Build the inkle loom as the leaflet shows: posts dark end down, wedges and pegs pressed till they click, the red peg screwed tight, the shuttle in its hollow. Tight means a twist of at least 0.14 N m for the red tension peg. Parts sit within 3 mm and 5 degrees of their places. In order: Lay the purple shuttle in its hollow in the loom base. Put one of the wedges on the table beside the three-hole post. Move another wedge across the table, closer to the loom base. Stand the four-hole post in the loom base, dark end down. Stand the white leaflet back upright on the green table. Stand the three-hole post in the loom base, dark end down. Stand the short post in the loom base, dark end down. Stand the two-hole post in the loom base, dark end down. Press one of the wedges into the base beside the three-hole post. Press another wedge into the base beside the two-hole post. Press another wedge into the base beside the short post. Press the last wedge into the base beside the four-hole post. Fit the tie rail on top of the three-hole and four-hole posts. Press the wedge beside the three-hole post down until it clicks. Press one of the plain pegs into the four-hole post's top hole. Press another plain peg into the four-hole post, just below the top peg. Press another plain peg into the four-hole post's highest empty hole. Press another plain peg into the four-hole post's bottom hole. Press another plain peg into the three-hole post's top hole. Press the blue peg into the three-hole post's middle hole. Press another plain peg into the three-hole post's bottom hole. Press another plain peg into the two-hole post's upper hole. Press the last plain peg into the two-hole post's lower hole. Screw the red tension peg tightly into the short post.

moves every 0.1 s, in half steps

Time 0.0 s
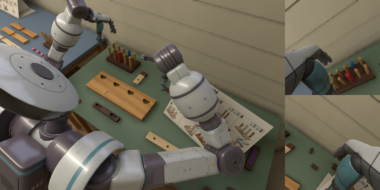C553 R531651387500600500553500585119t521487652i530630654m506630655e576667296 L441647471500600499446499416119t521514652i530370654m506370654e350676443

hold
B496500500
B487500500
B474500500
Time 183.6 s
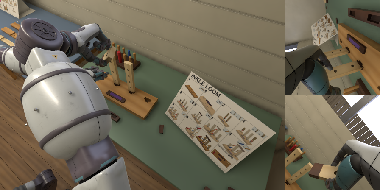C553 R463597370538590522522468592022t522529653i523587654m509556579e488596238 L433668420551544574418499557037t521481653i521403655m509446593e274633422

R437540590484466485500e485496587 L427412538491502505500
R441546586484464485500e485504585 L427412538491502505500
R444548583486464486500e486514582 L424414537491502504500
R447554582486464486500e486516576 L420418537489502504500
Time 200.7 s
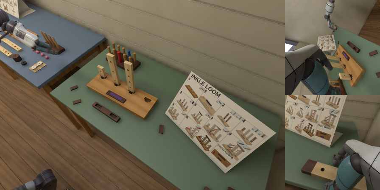C553 R583709254467591527563499578037t521518653i522598655m509554593e483650175 L371639431544582537426510566037t521481653i521403655m509446593e231637400

R500506500
R500506500
R500506500
R500506500
R500500500
hold
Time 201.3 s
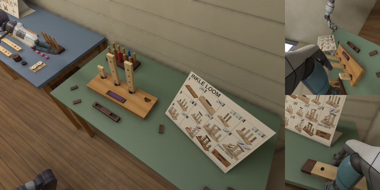C553 R583709254467591527563500578037t522518653i522598655m509554593e483650175 L371639431544582537426510566037t521481653i521403655m509446593e231637400

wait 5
R500498500
hold
hold
hold
Rt500502500i500498500
Rt500505500i500495500
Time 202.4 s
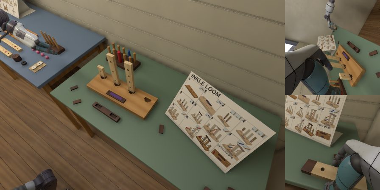C553 R583709254467591527563499578037t522518653i522598655m509554593e483650175 L371639431544582537426510566037t521481653i521403655m509446593e231637400

hold
Rt500505500i500495500
Rt500504500i501494500
Rt500504500i501494500
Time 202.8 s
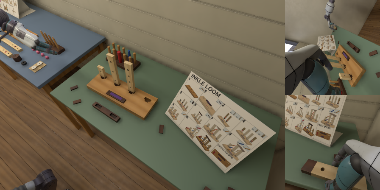C553 R583709254467591527563499578029t522523653i522593655m509554593e483650175 L371639431544582537426510566037t521481653i521403655m509446593e231637400

Rt500504500i501494500
Rt500504500i500499500
Rt500500499
Rt501509498i501490498m500500499
Rt501518496i502480495m500500496
Rt502526494i504473493
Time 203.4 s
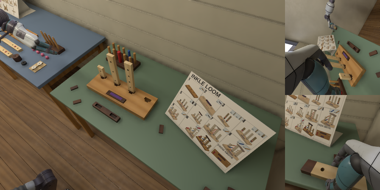C553 R583709254467591527563499578022t522527653i522587655m509554591e483650175 L371639431544582537426510566037t521481653i521403655m509446593e231637400

Rm500500496
Rt502526494i504475493m500500496
Rm500500496
Rm500500496
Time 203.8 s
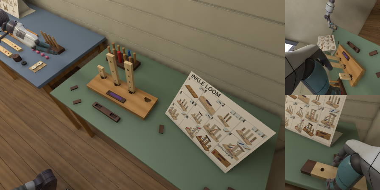C553 R583709254467591527563500578021t521528653i523586655m509554586e483650175 L371639431544582537426510566037t521481653i521403655m509446593e231637400

Rm500500496
hold
R500488500m500500496
R500468500
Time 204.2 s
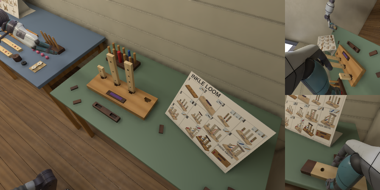C553 R583709254467591527563500578021t521528653i523586655m509554582e483650175 L371639431544582537426510566037t521481653i521403655m509446593e231637400

R492448512500496496500
R480436533501490491500m500502498
R463440561501484485500
R452450582501480480500
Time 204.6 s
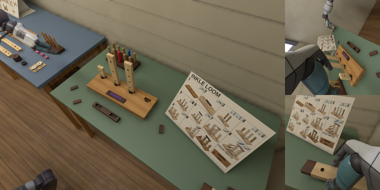C553 R580699258470592526560497580022t521528653i523586655m509555579e482647173 L371639431544582537426510566037t521481653i521403655m509446593e231637400

R444464596502474476500e498488494
R441470599503472473500e499490498
R439472600503472473500e504492505
R440476597503472473500
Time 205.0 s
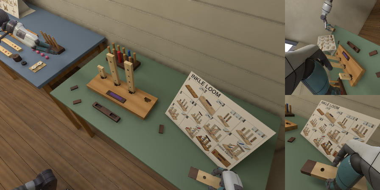C553 R568692279484596522541486590022t521528653i523586655m509556578e482645172 L371639431544582537426510566037t521481653i521403655m509446593e231637400

R441478595503470473500
R443480594502470471500
R443480594502470471500e511498524
R445482591505472473500
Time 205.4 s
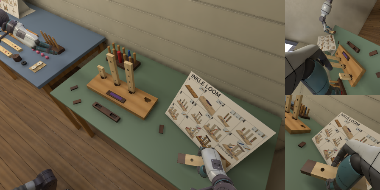C553 R559688296497598521521480596022t521528653i523586655m509556578e484645176 L371639431544582537426510566037t521481653i521403655m509446593e231637400

R446480589505472473500
R445482587503470473500
R446480589503470473500e517498540
R447482586503470473500
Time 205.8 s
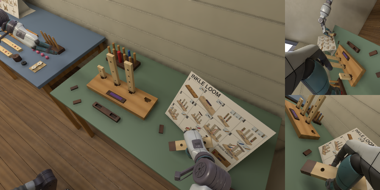C553 R549685314511597523497477597022t521528653i523586655m509556578e487646183 L371639431544582537426510566037t521481653i521403655m509446593e231637400

R447482586502472471500
R447482586502472471500
R447482586503470473500e515502550
R447482586503470473500e515496552
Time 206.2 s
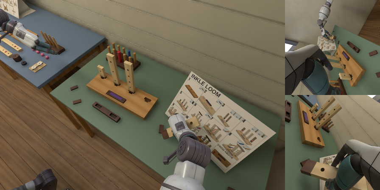C553 R537680334526592529470479593022t521528653i523586655m509556578e490646192 L371639431544582537426510566037t521481653i521403655m509446593e231637400

R447484586504470471500
R445484587502472471500
R446482589502472471500
R446482589503472473500e513496568
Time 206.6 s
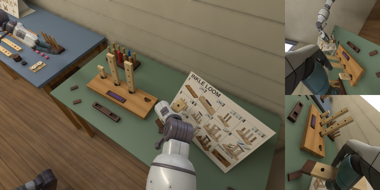C553 R528677349535586536451484586022t521528653i523586655m509556578e493646204 L371639431544582537426510566037t521481653i521403655m509446593e231637400

R446484589503470473500e511492569
R445482591504470471500
R444480596504470471500
R442482596502472471500e504494586
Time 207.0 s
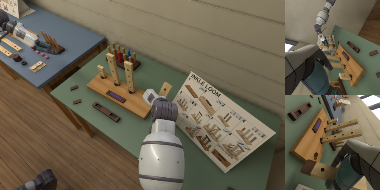C553 R516673370544577547430496572022t521528653i523586655m509556578e495646219 L371639431544582537426510566037t521481653i521403655m509446593e231637400

R442484596503472473500e502490585
R441488595503474473500
R451500585502476478500
R461514568502482482500t504526493
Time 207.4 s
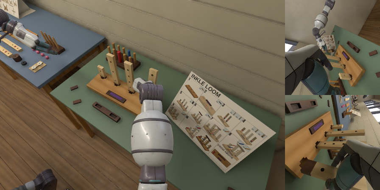C553 R505671390547568556419509558022t521528653i523586655m509556578e495645237 L371639431544582537426510566037t521481653i521403655m509446593e231637400

R475528541500488489500
R489534517
R499526503e499506498
hold
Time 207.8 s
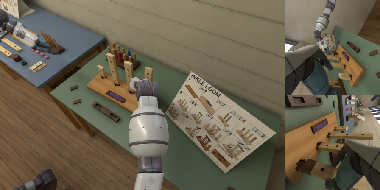C553 R502677395547566559416513553022t523528653i523586655m509556578e494648242 L371639431544582537426510566037t521481653i521403655m509446593e231637400

hold
R497500499
hold
hold
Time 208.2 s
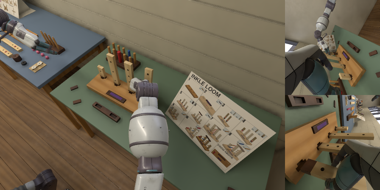C553 R502677395547565559416513553022t523528653i523586655m509556578e494647241 L371639431544582537426510566037t521481653i521403655m509446593e231637400

R502504499501500497500
R503508501500498496500
R503512501500496496500t502525493
R503512501
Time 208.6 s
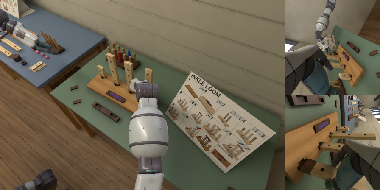C553 R503678396548564560416514552022t523528653i523586655m509556578e494648241 L371639431544582537426510566037t521481653i521403655m509446593e231637400

R500512500499498498500
R500510500
R500508500
R499506503502502499500
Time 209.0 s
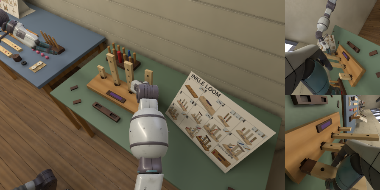C553 R503681396548564560416515551022t523528653i523586655m509556578e494649241 L371639431544582537426510566037t521481653i521403655m509446593e231637400

R498502507504502500500
R498500507506502500500
R499500503506502500500
R497500497509500496500
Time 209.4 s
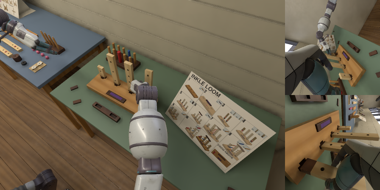C553 R503681397549562561416514553022t522528653i523586655m509556578e494651241 L371639431544582537426510566037t521481653i521403655m509446593e231637400

R495502491513500495500
R493504488514498493500
R493502488514498493500
R493502488514498493500
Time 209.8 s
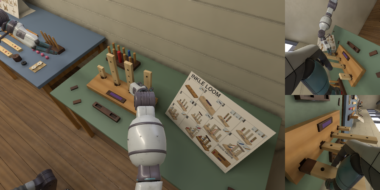C553 R502681395551554567416513554022t522528653i523586655m509556578e494654235 L371639431544582537426510566037t521481653i521403655m509446593e231637400

R493504488513498495500
R493504488513498495500t502525494
R497504486514498497500
R497504486516498496500
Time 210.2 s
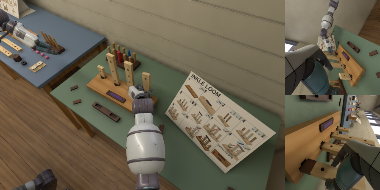C553 R500681393552546572416511554022t522528653i523586655m509556578e494657230 L371639431544582537426510566037t521481653i521403655m509446593e231637400

R500504487516498496500e498514471
R500506487513498500500
R502504489511498502500
R505506490510498505500
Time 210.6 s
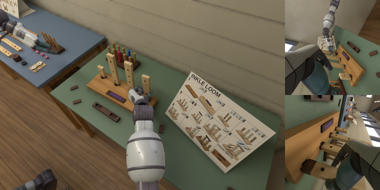C553 R500682390551539576416506554022t522528653i523586655m509556578e493660224 L371639431544582537426510566037t521481653i521403655m509446593e231637400

R507508491507500508500
R509508495504500509500
R505510496
R501510497498500501500
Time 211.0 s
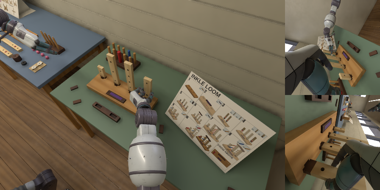C553 R502684389549540577416500553022t522528653i523586655m509556578e493663222 L371639431544582537426510566037t521481653i521403655m509446593e231637400

R497510499497500499500
R498510501497500499500
R500514500
R500512500
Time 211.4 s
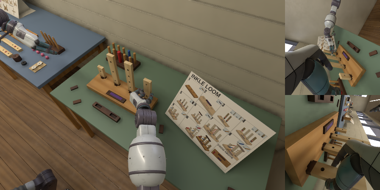C553 R501686389549541577416501554022t522528653i523586655m509556578e492664223 L371639431544582537426510566037t521481653i521403655m509446593e231637400

R500510500
R500508500
R500508500
R500508500
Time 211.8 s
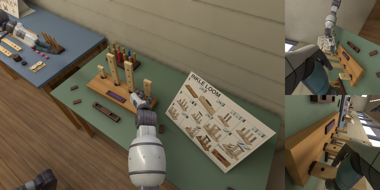C553 R501688389549540577416501554022t522528653i522586655m509556578e492665222 L371639431544582537426510566037t521481653i521403655m509446593e231637400

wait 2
R500504500t501522495i503478494
R499502498t500509498i501491498
Rt500499500i500501500
R500502500
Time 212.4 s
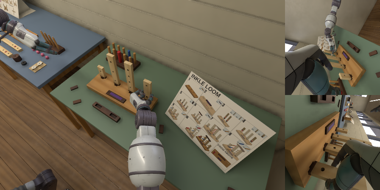C553 R501688389549541577416501554024t521527653i522587655m509556578e492665222 L371639431544582537426510566037t521481653i521403655m509446593e231637400

Rt500499500
Ri500500499
Rt501498500i500502500
Rt500494500i499506500m500499503
Rt500491500i499510500m500498508
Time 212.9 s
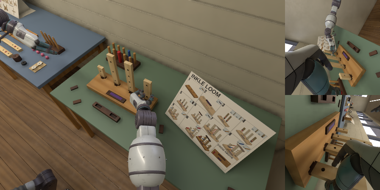C553 R501688389549541577416502554030t521522653i522592655m509556580e492665222 L371639431544582537426510566037t521481653i521403655m509446593e231637400

Rt500494500i499508500m500498509
Ri500504500m500499509
R495496493m500500507
R486488480
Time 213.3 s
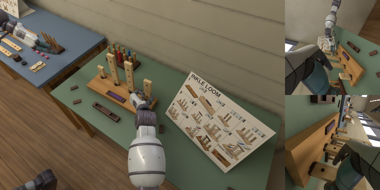C553 R501688388549541577416502554037t521518653i521598654m509554590e492665222 L371639431544582537426510566037t521481653i521403655m509446593e231637400

R471482468499502503500t500501500e503478469
R449480466493504509500m500500501
R429482475485508518500
R418488492480510527500
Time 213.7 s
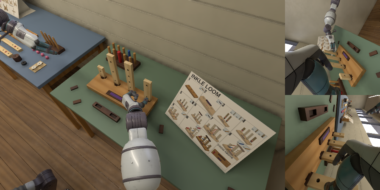C553 R490684382549549572418498557036t521519653i521598655m509554592e493660217 L371639431544582537426510566037t521481653i521403655m509446593e231637400

R419494505477510530500
R423500510475510531500
R424500514475510531500
R425500515476510533500e503484554
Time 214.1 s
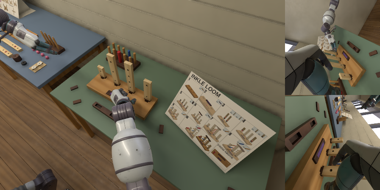C553 R474685383541570559423491563036t521519653i521598655m509554592e494658225 L371639431544582537426510566037t521481653i521403655m509446593e231637400

R425500515476510533500
R426502515475512531500
R426504515475512531500
R429502516475510531500
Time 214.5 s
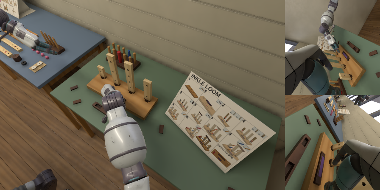C553 R458686386528586543431486571036t521519653i521598655m509554592e494656237 L371639431544582537426510566037t521481653i521403655m509446593e231637400

R433504515477508530500
R441502514481508524500
R452502509486508520500
R467500508490506514500e497492527
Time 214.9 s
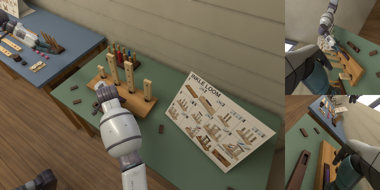C553 R447687388515594531438485577036t521519653i521598655m509554592e492656246 L371639431544582537426510566037t521481653i521403655m509446593e231637400

R478502504493502509500
R488500502496500506500
R496502501499500503500
R500500500
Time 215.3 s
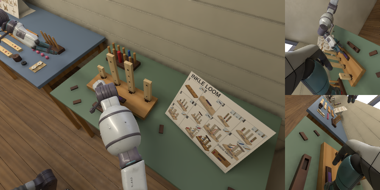C553 R444687388512595528439485578036t521519653i521598655m509554592e492655249 L371639431544582537426510566037t521481653i521403655m509446593e231637400

hold
hold
Rt500498501i500503501
Rt500489502i500513502
Rt500478501i500519501
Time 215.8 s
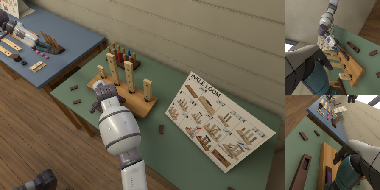C553 R444687388512595529439485578047t521512655i521606656m509554592e492655249 L371639431544582537426510566037t521481653i521403655m509446593e231637400

Rt500472498i500526497
Ri500520496
Rt500487497
hold
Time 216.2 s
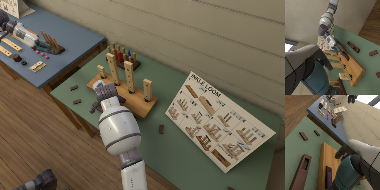C553 R444687388513595529439485578083t521488652i521629653m509554592e492655249 L371639431544582537426510566037t521481653i521403655m509446593e231637400

hold
Rt500499500
hold
hold
hold
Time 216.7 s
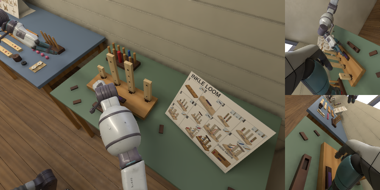C553 R444687388513595529439485578085t521486652i521629652m509554592e492655249 L371639431544582537426510566037t521481653i521403655m509446593e231637400

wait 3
R483496511497502503500t500503501i500490502
R463490520494504507500t500506501i500486502
R438482534490504512500t500510502i500485502
R424480541487504516500t500511501i500488501
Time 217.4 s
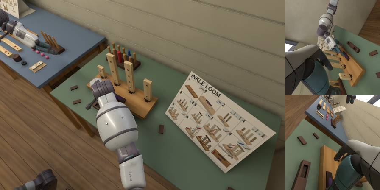C553 R438685391509597525441485579072t521492653i521616655m509554592e491654255 L371639431544582537426510566037t521481653i521403655m509446593e231637400

R409480547484506521500t500511500i500489500e476488584
R404486545483510523500t500510500i500489497e472488585
R407500537480510527500t500509500i500490493e472498574
R415518525477510530500t500509500i502491488
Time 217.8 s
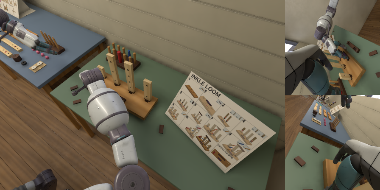C553 R418683399494599512448486584052t521505654i521602652m509554592e486652272 L371639431544582537426510566037t521481653i521403655m509446593e231637400

R432532513478510532500t500510496i503492484
R444540504478512532500t501510491i503491487
R454548496478512532500t502509486i501497493
R456554491476512533500t502509483i500497498
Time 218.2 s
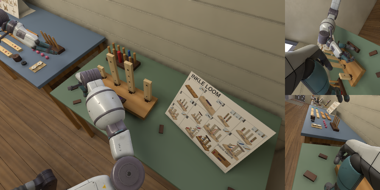C553 R405690400473596498457490590034t523518646i525591636m509554592e481660278 L371639431544582537426510566037t521481653i521403655m509446593e231637400

R459558488478510532500t501505490e485552501
R463558488477510530500t500504493
R470550488480508527500t500504498i500499500
R474544488482508522500t500502499
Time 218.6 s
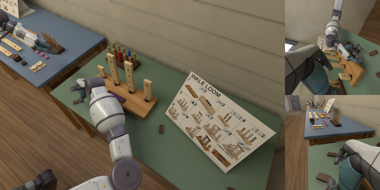C553 R398700397456589487464496593027t524524634i525590635m509554592e478670278 L371639431544582537426510566037t521481653i521403655m509446593e231637400

R482532492489506515500t500501502i500496499
R487522494492504512500t500499500i500500499
R493512498t500502499i500500499
Rt501502498i500502500
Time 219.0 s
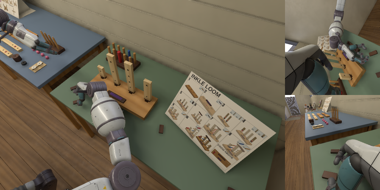C553 R394706396446582481468500595025t524525634i525589635m509554592e477676278 L371639431544582537426510566037t521481653i521403655m509446593e231637400

hold
hold
R500506500
R498512501
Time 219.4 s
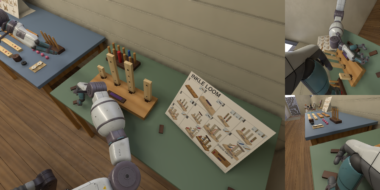C553 R393707396446582481468500595024t524527633i525589635m509554592e477676278 L371639431544582537426510566037t521481653i521403655m509446593e231637400

R499518503
R499518503
R499520503
R497520503
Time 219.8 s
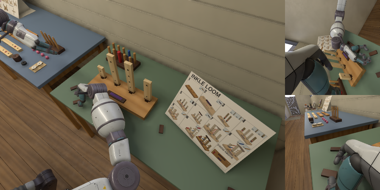C553 R393710396446582481468500595024t524527633i525589635m509554592e476678278 L371639431544582537426510566037t521481653i521403655m509446593e231637400

hold
hold
R500500500
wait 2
R500502500500498500500
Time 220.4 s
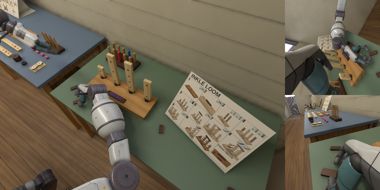C553 R393712396446582481468500595024t524527633i525589635m509554592e475679278 L371639431544582537426510566037t521481653i521403655m509446593e231637400

R502506499e501496502
R502510499
R503512501
R500512500
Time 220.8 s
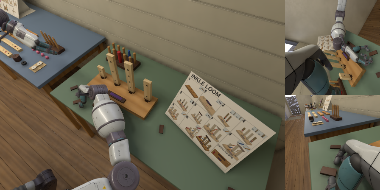C553 R393714396446582481467500594024t524527633i525589635m509554592e475679278 L371639431544582537426510566037t521481653i521403655m509446593e231637400

R498508501
R500506500
R500506500
R500506500
